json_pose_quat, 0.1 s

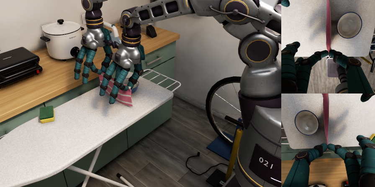R 243 -904 1031, 4 6 -100, 100 -3 3, 0, tips 0 -17 230, 37 124 232, 0 9 232, -37 125 232. L 243 -696 1018, 3 -13 -99, -100 3 -4, 0, tips 0 18 231, 37 -123 233, 0 -10 231, -37 -124 233. Camera 963 127 1709, -58 -59 -56, -70 71 -2
{"right": {"position": [0.243, -0.904, 1.031], "rotation": [0.010, -0.715, -0.698, -0.035], "gripper": 0.000, "thumb": [0.000, -0.017, 0.230], "index": [0.037, 0.124, 0.232], "middle": [0.000, 0.009, 0.232], "ring": [-0.037, 0.125, 0.232]}, "left": {"position": [0.243, -0.696, 1.018], "rotation": [0.034, 0.695, -0.716, 0.059], "gripper": 0.000, "thumb": [0.000, 0.018, 0.231], "index": [0.037, -0.123, 0.233], "middle": [0.000, -0.010, 0.231], "ring": [-0.037, -0.124, 0.233]}}

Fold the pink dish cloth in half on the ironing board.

{"right": {"position": [0.243, -0.904, 1.030], "rotation": [0.004, -0.715, -0.698, -0.031], "thumb": [0.000, 0.004, 0.220], "index": [0.037, 0.125, 0.232], "middle": [0.000, -0.023, 0.214], "ring": [-0.037, 0.124, 0.232]}, "left": {"rotation": [0.030, 0.696, -0.715, 0.054], "thumb": [0.000, 0.005, 0.226], "middle": [0.000, 0.005, 0.225], "ring": [-0.037, -0.122, 0.233]}}
